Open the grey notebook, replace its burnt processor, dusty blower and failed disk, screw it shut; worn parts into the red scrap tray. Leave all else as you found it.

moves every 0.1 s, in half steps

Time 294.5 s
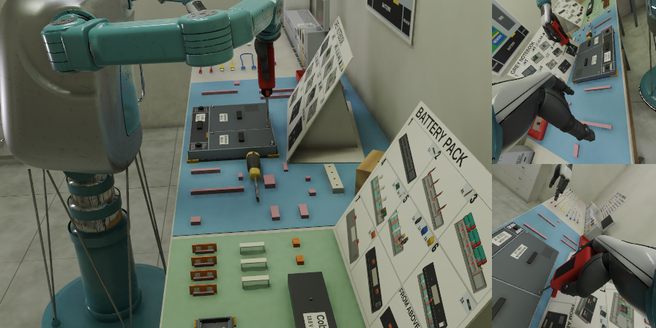C526 R511608598501600509513491599035t510514624i523563625m505566626e482562504 L465613684500600500434500575060t515506624i515404627m506457574e384579721

hold
R503516498t512543486i497472486m500480491
hold
Rt515542487
R505514496
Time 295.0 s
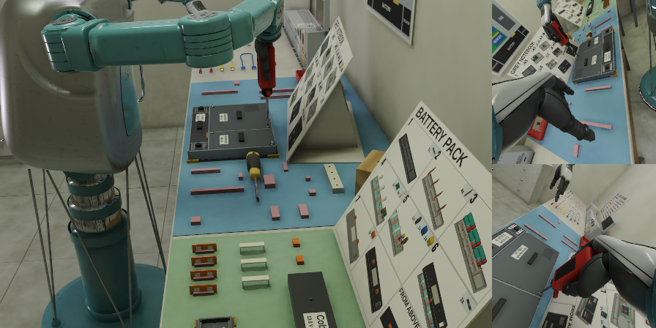C526 R511608598500600510512490599035t508515624i521563625m506567626e482563504 L465613684500600500434500575060t515506624i515404627m506457574e384579721

Rt516543486i498472487
hold
Rt517543486
hold
Rt517543486i496471486
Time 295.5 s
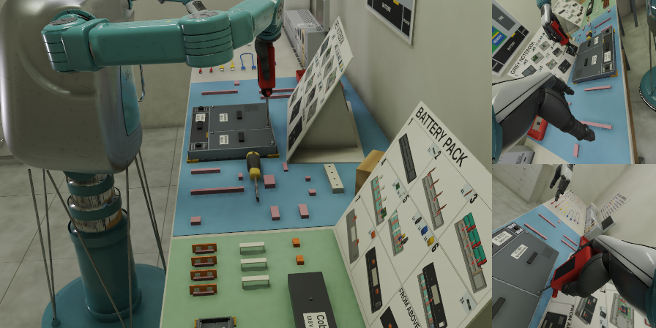C526 R511608598501600510512490599035t510514624i524563625m506567626e482562504 L465613684500600500434500575060t515506624i515404627m506457574e384579721

R502510496497502500500
R502504496497498500500t518543486
R502500496497490500500
R501498494499480498500t518544485
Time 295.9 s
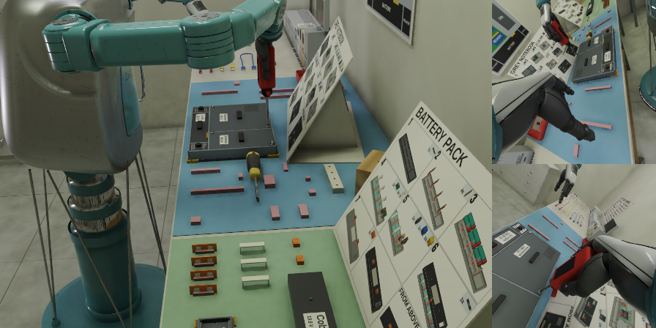C526 R511608598500600509504491600036t512514624i522563625m506566626e483563504 L465613684500600500434500575060t515506624i515404627m506457574e384579721

R499498496499472498500
R498498497498468501500
R497496500498472501500
R497496500498480501500
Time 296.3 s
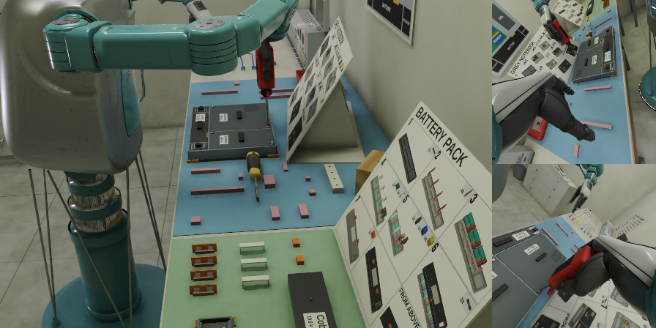C526 R511608598499600509482491598035t521513625i522563625m505563625e484567508 L465613684500600500434500575060t515506624i515404627m506457574e384579721

R497494500498488501500m499485493
R497490500t506545485
R497488500498498501500
R499484498t504545485
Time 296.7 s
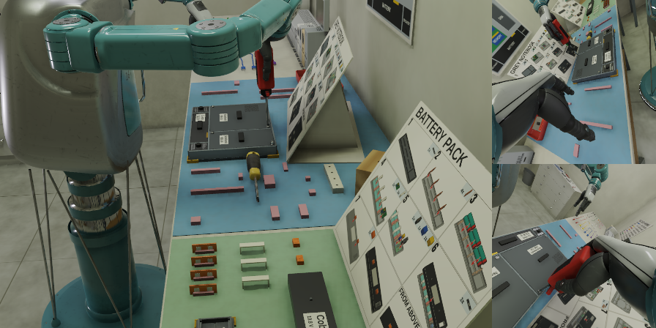C526 R511608598498600509477491597035t522513625i521563625m503562625e484568510 L465613684500600500434500575060t515506624i515404627m506457574e384579721

R500484500
Rt503545485i499471486
hold
Rt502544485
hold
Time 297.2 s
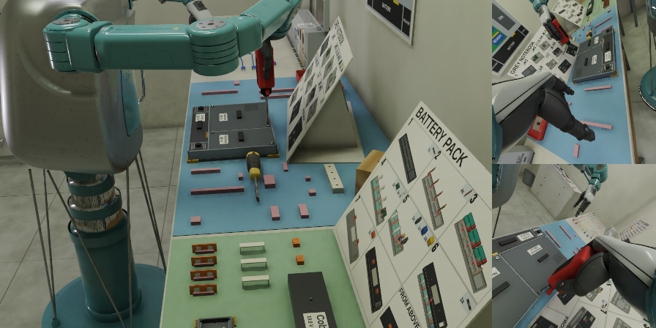C526 R511607598498600509477491597035t521513625i519563625m503562625e484568510 L465613684500600500434500575060t515506624i515404627m506457574e384579721

R500488500500500500500t501544485i500472487
R499490498500494500500
R497494500500488500500
R496504498497484500500t499544486i498471486
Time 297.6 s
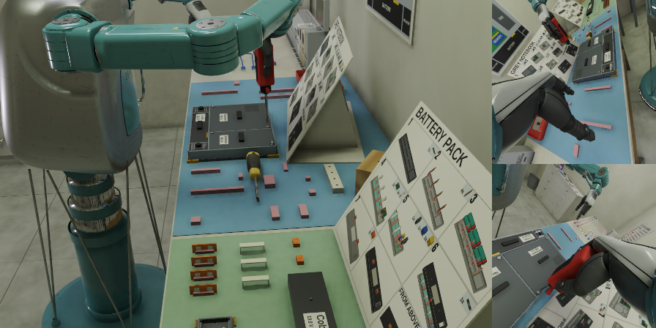C526 R510606598498600509471490595035t522513624i522563625m503562625e485568511 L465613684500600500434500575060t515506624i515404627m506457574e384579721

R499504498497484500500
R499500498498490501500e503494510
R500496500498494501500
Rt498544486i500471487m502486493
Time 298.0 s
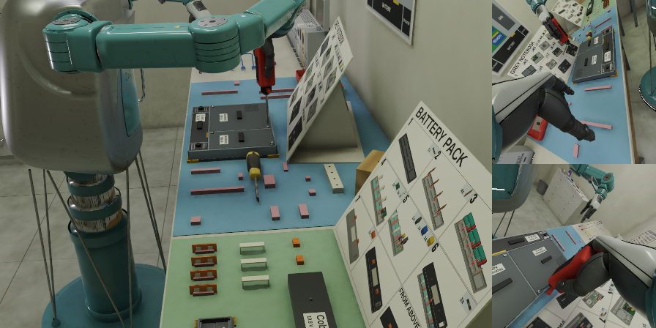C526 R510606597497600508465491593035t521513625i520563625m503562625e485567513 L465613684500600500434500575060t515506624i515404627m506457574e384579721

R498496501500498500500
hold
hold
Rt498544486
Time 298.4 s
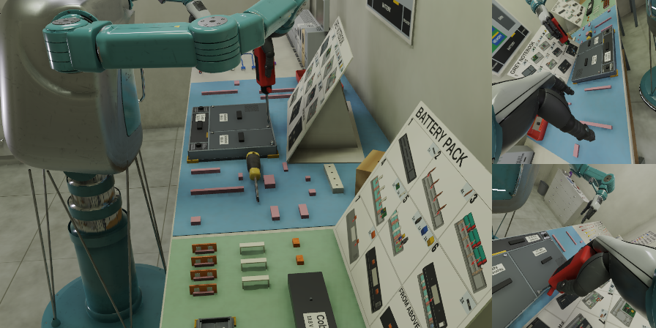C526 R510606597497600508464491593035t519513624i520563625m505563625e485567513 L465613684500600500434500575060t515506624i515404627m506457574e384579721

hold
hold
R501480482500508500500
R504466459500520500500
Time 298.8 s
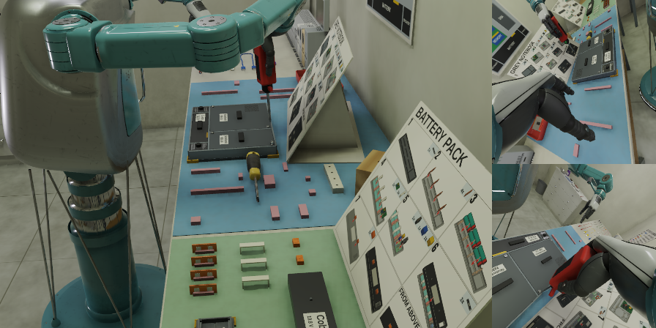C526 R510605596497600508466491594035t517513624i520564625m505564625e485567512 L465613684500600500434500575060t515506624i515404627m506457574e384579721

R509470421499542498500
R511488392499560498500e451480377
R511498392500558500500e441486382
R505502414501546502500t500544486e448490414
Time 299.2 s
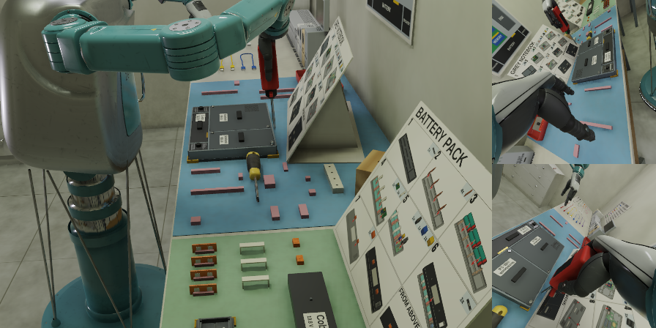C526 R513601575501600508505491600035t517513624i520563625m505564625e476563490 L465613683500600500434500575060t515506624i515404627m506457574e384579721

R502514453501526502500
R501520482
R500516497498500501500
hold
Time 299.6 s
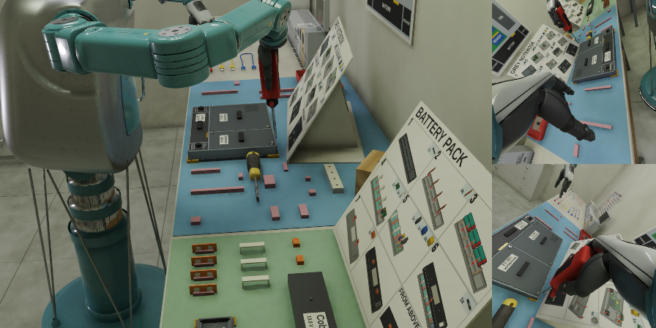C526 R513605571501600509513491599035t515513624i520563625m505564625e472564484 L465613684500600500434500575060t515506624i515404627m506457574e384578721

hold
R500496500499500498500
hold
hold
hold
